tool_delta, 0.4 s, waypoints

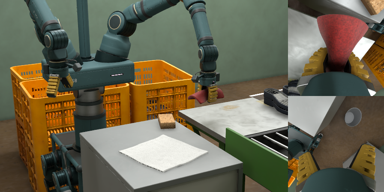R -319 500 1698, 0 100 0, -33 0 -94, 87. L 259 619 1967, 0 100 1, -58 -1 81, 29. Camera 722, -1 29 96, 100 2 0

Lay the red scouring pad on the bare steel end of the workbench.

R500500500 L418475551500500500498
